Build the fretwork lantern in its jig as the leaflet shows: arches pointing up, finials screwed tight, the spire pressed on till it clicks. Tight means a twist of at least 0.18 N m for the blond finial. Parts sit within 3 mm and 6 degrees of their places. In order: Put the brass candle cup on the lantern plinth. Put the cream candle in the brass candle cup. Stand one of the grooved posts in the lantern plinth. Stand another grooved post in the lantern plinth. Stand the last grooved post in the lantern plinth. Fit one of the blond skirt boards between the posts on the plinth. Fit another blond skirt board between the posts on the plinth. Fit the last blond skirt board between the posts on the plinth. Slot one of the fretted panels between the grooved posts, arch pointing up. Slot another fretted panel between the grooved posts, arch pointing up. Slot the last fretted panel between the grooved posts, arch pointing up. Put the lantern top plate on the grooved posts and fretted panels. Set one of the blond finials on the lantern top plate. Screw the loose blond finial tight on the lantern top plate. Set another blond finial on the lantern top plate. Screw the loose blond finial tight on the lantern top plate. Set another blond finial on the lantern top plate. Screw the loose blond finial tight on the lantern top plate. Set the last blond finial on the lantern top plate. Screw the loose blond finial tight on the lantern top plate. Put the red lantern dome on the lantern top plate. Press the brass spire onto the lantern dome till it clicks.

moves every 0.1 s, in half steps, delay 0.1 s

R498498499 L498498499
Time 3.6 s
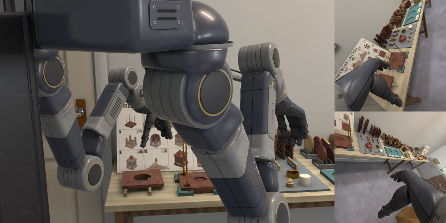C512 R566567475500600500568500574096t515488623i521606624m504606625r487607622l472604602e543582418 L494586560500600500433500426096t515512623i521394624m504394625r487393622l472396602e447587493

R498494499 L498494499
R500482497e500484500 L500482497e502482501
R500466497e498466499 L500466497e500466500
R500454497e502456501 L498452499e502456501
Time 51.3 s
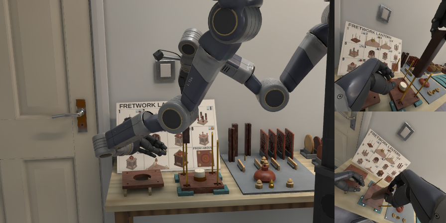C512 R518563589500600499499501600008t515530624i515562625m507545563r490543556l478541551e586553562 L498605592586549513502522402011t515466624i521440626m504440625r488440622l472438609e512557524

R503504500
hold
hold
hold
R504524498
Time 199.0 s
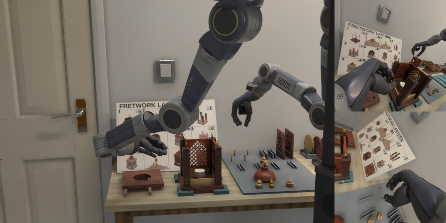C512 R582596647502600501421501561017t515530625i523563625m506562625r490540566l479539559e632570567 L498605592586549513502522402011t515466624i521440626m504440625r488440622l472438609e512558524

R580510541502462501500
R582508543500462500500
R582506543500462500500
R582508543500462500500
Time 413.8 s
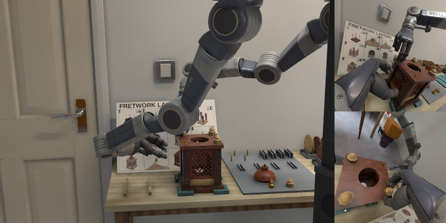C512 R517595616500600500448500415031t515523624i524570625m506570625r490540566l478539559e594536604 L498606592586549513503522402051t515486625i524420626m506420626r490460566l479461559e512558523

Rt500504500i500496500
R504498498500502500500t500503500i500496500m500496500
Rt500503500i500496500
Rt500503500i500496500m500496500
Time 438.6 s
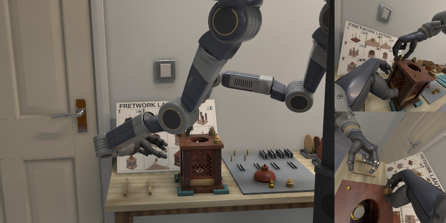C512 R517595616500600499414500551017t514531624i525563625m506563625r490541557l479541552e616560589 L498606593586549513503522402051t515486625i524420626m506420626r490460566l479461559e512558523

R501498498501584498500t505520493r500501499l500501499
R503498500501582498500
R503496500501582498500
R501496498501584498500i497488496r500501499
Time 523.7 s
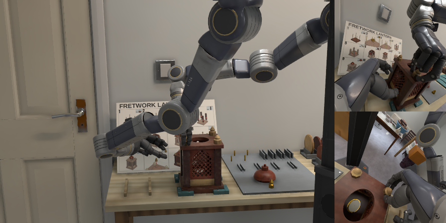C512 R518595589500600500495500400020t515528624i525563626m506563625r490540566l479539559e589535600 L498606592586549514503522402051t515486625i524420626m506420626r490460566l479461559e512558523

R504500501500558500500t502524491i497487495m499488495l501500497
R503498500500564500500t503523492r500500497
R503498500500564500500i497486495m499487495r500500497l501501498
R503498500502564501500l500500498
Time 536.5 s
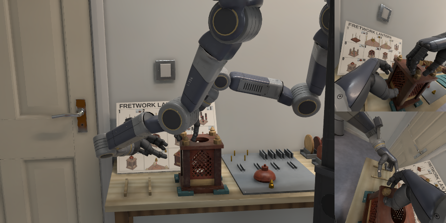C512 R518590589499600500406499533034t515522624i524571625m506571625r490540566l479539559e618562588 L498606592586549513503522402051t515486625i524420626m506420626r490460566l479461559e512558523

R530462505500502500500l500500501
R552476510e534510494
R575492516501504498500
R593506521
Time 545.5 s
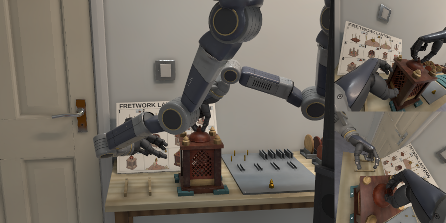C512 R531588603498600500420499560015t514530624i523559625m506562625r489543556l478542551e627565584 L498606592586549514503522402051t515486625i524420626m506420626r490460566l479461559e512558523

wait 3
Rt500516496i499493498m500491497
R501500498t500507498i500497499m500496499
Rt500499500i500501500m500501500
Rt500498500i500502500m500502500
Rt500497500i499503500m500503500
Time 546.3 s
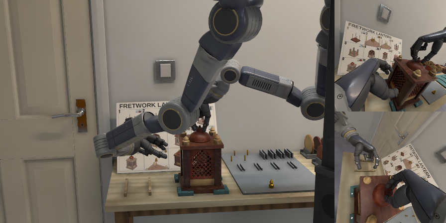C512 R531588603499600500420499560020t514527624i524561625m506564625r489543556l478542551e627565584 L498606592586549513503522402051t515486625i524420626m506420626r490460566l479461559e512558523

Rt500497500i500504500m500504500
Rt500495500i500509500m500506500r500498504l500499503
Rt501497500r500499503
Rr500498507l500498506
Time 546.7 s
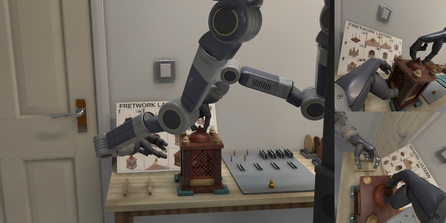C512 R531588603499600500420499560031t514523624i524569625m506570625r490542558l478541553e627565584 L498606592586549513503522402051t515486625i524420626m506420626r490460566l479461559e512558523

Rr500500504l500499503
Rr500500504
Rr500500502l501500502
R504498498r500500502
R504478498r500500502
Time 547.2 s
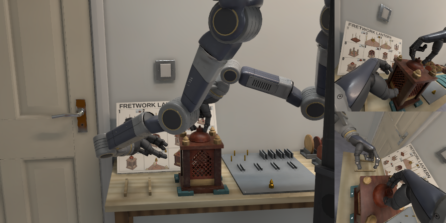C512 R531588603499600500420499560033t515523624i524570625m506571625r490541564l478539557e627565584 L498606592586549513503522402051t515486625i524420626m506420626r490460566l479461559e512558523

R504456498l500500502
R510452498r500499501
R522464495500498500500
R545488491500496500500
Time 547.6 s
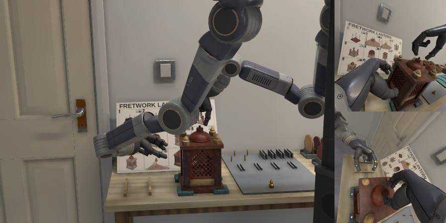C512 R532580602498600500420499560033t515523624i524570625m506571625r490541566l478539559e626564586 L498606592586549513503522402051t515486625i524420626m506420626r490460566l479461559e512558523

R567508486500496500500
R581524482501494498500
R585532480501492498500
R582534480500494500500
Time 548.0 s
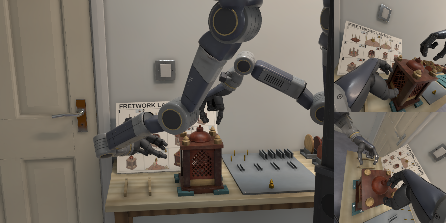C512 R547583599499600500417499556033t515523624i524570625m506571625r490540566l478539559e637570565 L498605592586549513503522402051t515486625i524420626m506420626r490460566l479461559e512558523

R579534483500494500500
R581540485500494497500e496478337
R588548483500492497500e498462360
R595554481501490498500
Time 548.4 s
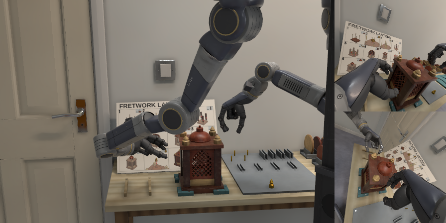C512 R564591596499600500415499553033t515523624i524570625m506571625r490540566l478539559e638566528 L498605592586549514503522402051t515486625i524420626m506420626r490460566l479461559e512558523

R598556480501492498500
R593558479501494496500
R579564481500494497500
R565574485501494498500
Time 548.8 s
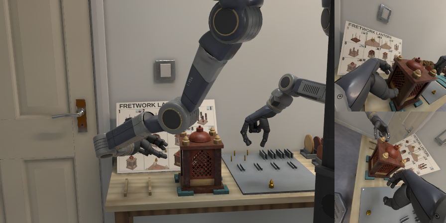C512 R584604592500600500412500548033t515523624i524570625m506571625r490540566l478539559e639556510 L498605592586549514503522402051t515486625i524420626m506420626r490460566l479461559e511558523

R550582487501496498500
R535584490e501496496
R519578496500498500500e498506506
R510562501
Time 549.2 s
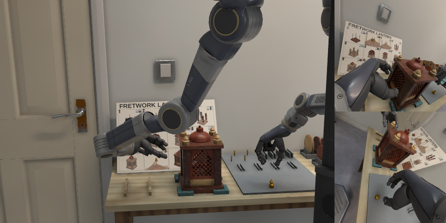C512 R593621589500600500411500546033t515523624i524570625m506571625r490540566l478539559e640555509 L498605592586549514503522402051t515486625i524420626m506420626r490460566l479461559e511558523

R504534501
R503510500
hold
hold
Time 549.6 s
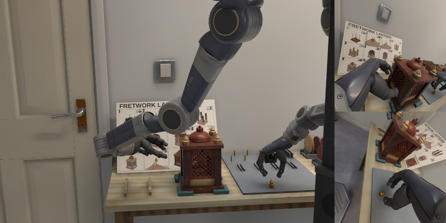C512 R594628589500600500411500545033t515523624i524570625m506571625r490540566l478539559e641556510 L498605592586549513503522402051t515486625i524420626m506420626r490460566l479461559e512558523

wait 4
R500500500
hold
hold
R501502498
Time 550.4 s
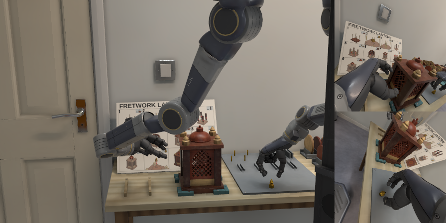C512 R594628590500600500411500545033t515523624i524570625m506571625r490540566l478539559e640556510 L498605592586549513503522402051t515486625i524420626m506420626r490460566l479461559e512558523

R501514498
R500528497
R500532497
R501532496
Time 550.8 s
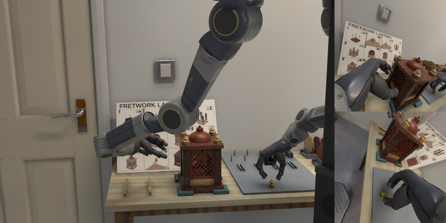C512 R593632589500600500411500545033t515523624i524570625m506571625r490540566l478539559e641557511 L498605592586549513503522402051t515486625i524420626m506420626r490460566l479461559e512558523

R503528497
R504522498
R503512500
R501504498
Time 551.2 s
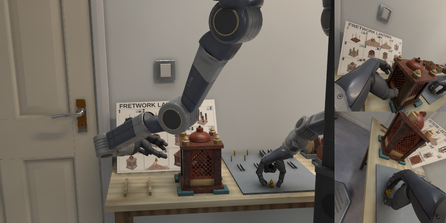C512 R594638589500600500411500545033t515523624i524570625m506571625r490540566l478539559e641558513 L498605592586549513503522402051t515486625i524420626m506420626r490460566l479461559e512558523

hold
hold
hold
Rt500504500i500497500m500495500
Rt500505500i500496500
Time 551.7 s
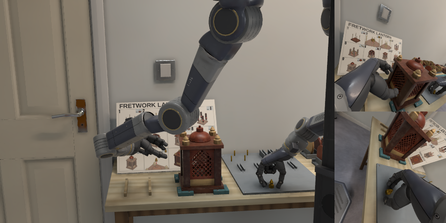C512 R593638589500600500411500545033t515523624i524570625m506571625r490540566l478539559e641558513 L498605592586549513503522402051t515486625i524420626m506420626r490460566l479461559e512558523

Rt500505500i500496500m500495500
Rt500505500i500496500m500495500
Rt500504500i500496500m500495500
Rt500505500i500496500m501495500
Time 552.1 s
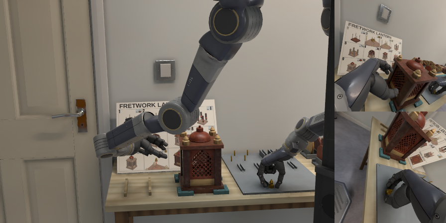C512 R593638589500600500411500545021t515528624i524565625m506564626r490540566l478539559e641558513 L498605592586549513503522402051t515486625i524420626m506420626r490460566l479461559e512558523

Rt500505500i500496500m501495500
Rt500505500i500496500m500494500
Rt500501499i500495500m500499499
Rt500500499i500495500
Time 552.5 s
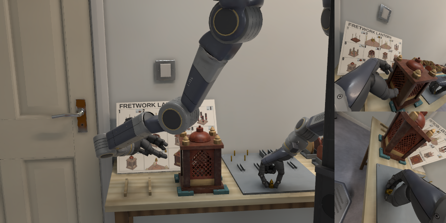C512 R593638589500600500411500545013t515532625i524560625m507559626r490540566l478539559e641558513 L498605592586549513503522402051t515486625i524420626m506420626r490460566l479461559e512558523

Ri500495500m500500499
Ri500498500
Rt501510498i499497499m499496499r500500499l501500499
Rt502518495i498494497m499492497r500500497l501500497
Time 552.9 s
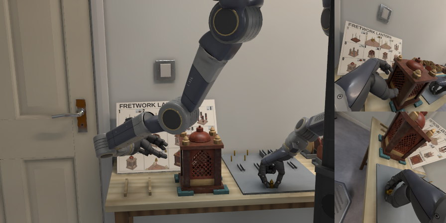C512 R593638589500600500411500545012t515531624i524556626m507560625r490540566l478539559e641558513 L498605592586549513503522402051t515486625i524420626m506420626r490460566l479461559e512558523

Rt502520494i498492497m499491496
Rt501514495i499494497m500492496r500500497l501500497
R502496501m500490496r500500497l501500498
R500474500l500500498
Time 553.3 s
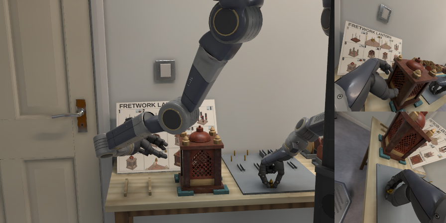C512 R593638589500600500411500545007t516535624i524555625m506559625r490540562l479539556e641558513 L498605592586549513503522402051t515486625i524420626m506420626r490460566l479461559e512558523

R497446500t500514496r500500497l500500498
R492422501e490488484
R482406503498502499500i498495499r500501497l500501498
R465404507498504499500t500516494m500490495l500501498
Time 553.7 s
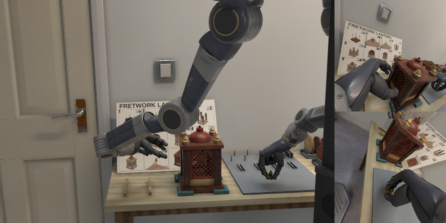C512 R592625589500600500411500545007t516534624i524554624m506559626r490540559l479540554e640556509 L498605592586549513503522402051t515486625i524420626m506420626r490460566l479461559e511558523

R453410510500506500500t500518493i498493497m500488494r500501498
R439422514500506500500t501519493m499488494r500501498l500501499
R429432516500506500500t501520493m499487494l500501499
R422438518499508502500r500501499e485536558
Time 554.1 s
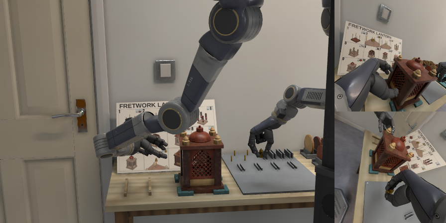C512 R580606592501600500413501549007t515535624i523554624m506559625r490542556l478541552e638559515 L498605592586549514503522402051t515486625i524420626m506420626r490460566l479461559e511558523

R418438520500508503500e487542578
R416440518500508503500e495548605
R419442515500508503500e506548641
R429450513500506500500t501520492m499487493r500501500e517534672
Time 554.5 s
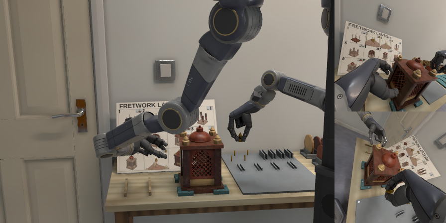C512 R562593596500600500416500554007t515535624i523554624m507559626r490542556l478542551e637569537 L498606592586549514503522402051t515486625i524420626m506420626r490460566l479461559e512558523

R440458512500506500500e511512685
R442460513499508502500i499494498m499486493e488492673
R426450513499508502500e452474659
R420450514499508502500e432462633
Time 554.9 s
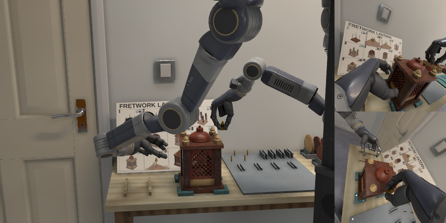C512 R547584600501600500419501559006t516535624i524554624m507559625r490543556l478542551e634568575 L498606593586549513503522402051t515486625i524420626m506420626r490460566l479461559e512558523

R425462515500506503500
R439482514500506503500
R465504507
R486516501
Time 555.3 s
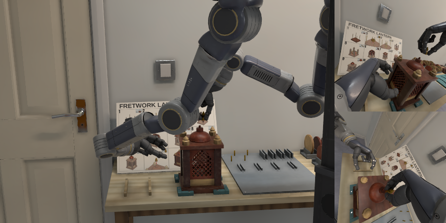C512 R532578603501600500422500562006t516535624i524554624m507559625r490543556l478542551e623562589 L498606593586549513503522402051t515486625i524420626m506420626r490460566l479461559e512558523

R497512500
hold
hold
R503498500
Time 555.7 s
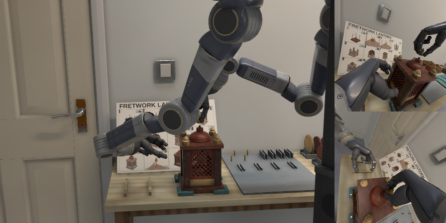C512 R531580603500600500422500562006t516535624i524554624m507559625r490543556l478542551e623562588 L498605592586549513503522402051t515486625i524420626m506420626r490460566l479461559e512558523

hold
hold
hold
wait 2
R503502497503502500500
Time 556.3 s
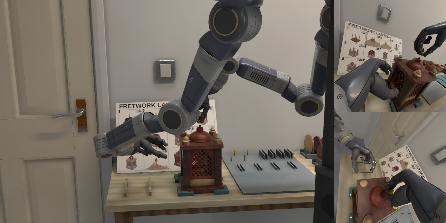C512 R531580603500600500422500562006t516535624i524554624m507559625r490543556l478542551e623563588 L498606592586549513503522402051t515486625i524420626m506420626r490460566l479461559e512558523

R504508495507502498500i498495498m498485492
R504510493510500498500
R504508493
R503508497
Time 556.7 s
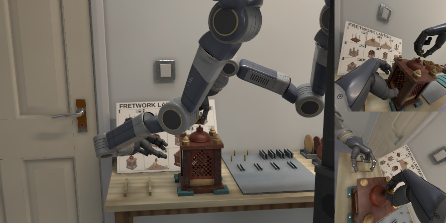C512 R531582602501600505422498563006t516535624i523554624m507559625r490543556l478542551e623563587 L498606592586549513503522402051t515486625i524420626m506420626r490460566l479461559e512558523

R503508500
R504508501
R504508498t499517493i499492497m498485492
R504508498
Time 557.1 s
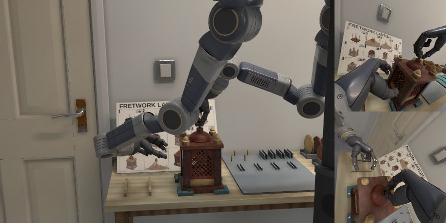C512 R531584602501600505422498563003t516537623i523553624m507559625r490543556l478542551e624564586 L498606592586549513503522402051t515486625i524420626m506420626r490460566l479461559e512558523

R504508498
R504508501i498494498
R504498501
R504496501
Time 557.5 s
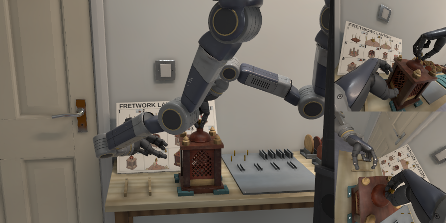C512 R531585602501600505422497563003t517536623i523551624m503558625r490543556l478542551e624564585 L498605592586549514503522402051t515486625i524420626m506420626r490460566l479461559e512558523

hold
hold
Rt497518493
hold
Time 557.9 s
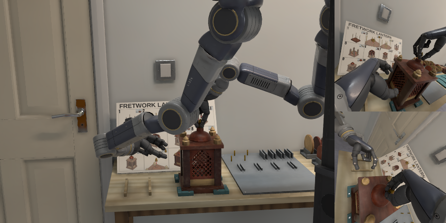C512 R531585602501600505422498563003t517536623i523551624m503558625r490543556l478542551e624564585 L498606592586549513503522402051t515486625i524420626m506420626r490460566l479461559e512558523

Rt497512496i499496498m502489495 L500496497t500506500i500494500m500494500
Rt500503499i500499500m501497499 L488490498t500511500i500489500m500489500
Rt500499500i500501500m499501500 L477482496
Rt500498500i500502500m499502500 L471480494
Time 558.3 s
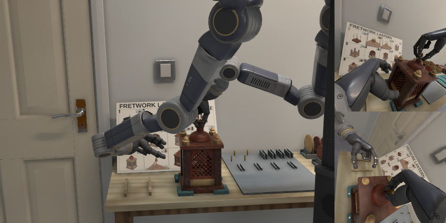C512 R531585602501600505422498563006t517535624i523552625m503559625r490543556l478542551e624564585 L495604592586549514503522402070t515495625i524411626m506411626r490460566l479461559e509557523

R503492500t500497500i500503500m499503500 L472482492
R504470501t500495500i500507500m500505500r500500501l500500501 L474480494
R507450501t499487500i501518500m501514500r500497503 L473480495
R513442500t499479500i499525500m502521500r500498506l501498505 L473482495
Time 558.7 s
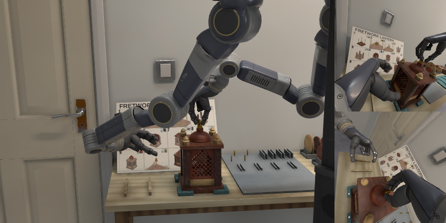C512 R532579603501600505422498563020t517528624i524561624m503567625r490542557l478542552e623563588 L488600591586549514503522402073t515497625i524409626m506409626r490460566l479461559e503552524

R524444499t499474501i500529501m502525500r500500505l500499503 L478484495
R543454502i500521501m502517500r500500503l501497504 L490488497
R566468506497498500500r500500502l501498503 L501494498
R587486505m501502500r500500502
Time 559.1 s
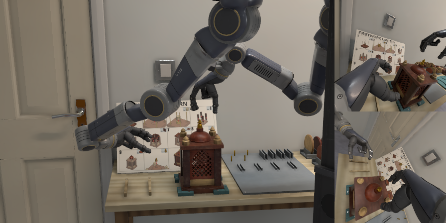C512 R540569603501600504422498562073t515503625i524591626m505591625r490541563l479538557e625563588 L485598591586549514503522402073t515497625i524409626m506409626r490460566l479461559e500549525

R603496506497498500500r500500502
R605504505497498500500r500500502l500501501
R603506506496498499500
R601506504496498499500r500499501l500501501
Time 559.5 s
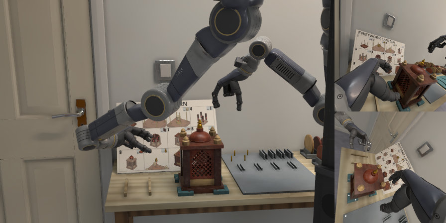C512 R562569605500600502421499561074t515502625i524591626m506591625r490541565l479539558e637570568 L485598591586549513503522402073t515497625i524409626m506409626r490460566l479461559e500549525

R594504503r500499501l500500501
R573504504498498499500l500500501
R550504503
R524502502
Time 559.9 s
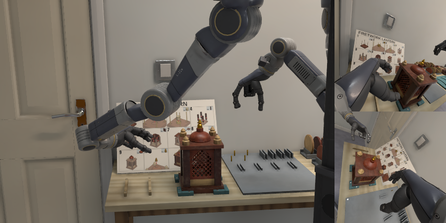C512 R578570605500600500420500560074t515502625i524591626m506591625r490540566l479539559e637571549 L485598590586549514503522402073t515497625i524409626m506409626r490460566l479461559e500549525

R509500502
R503500500
hold
hold
hold
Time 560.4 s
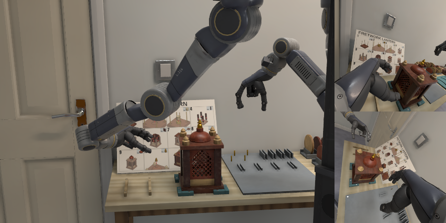C512 R578570606500600500420500560074t515502625i524591626m506591625r490540566l479539560e637571548 L485598591586549513503522402073t515497625i524409626m506409626r490460566l479461559e500549525

hold
hold
L504498498
hold
hold
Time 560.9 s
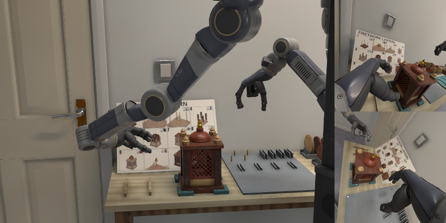C512 R578570606500600500420500560074t515502625i524591626m506591625r490540566l479539560e637571549 L485598591586549513503522402073t515497625i524409626m506409626r490460566l479461559e500549525

hold
hold
hold
hold
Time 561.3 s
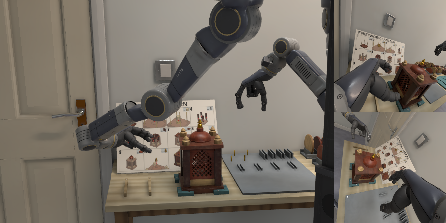C512 R578570606500600500420500560074t515502625i524591626m506591625r490540566l479539560e637571549 L485598591586549513503522402073t515497625i524409626m506409626r490460566l479461559e500549525

hold
hold
hold
hold
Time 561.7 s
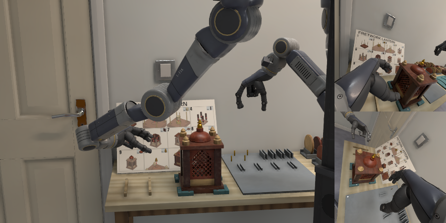C512 R578570606500600500420500560074t515502625i524591626m506591625r490540566l479539560e637571549 L485598591586549513503522402073t515497625i524409626m506409626r490460566l479461559e500549525

done
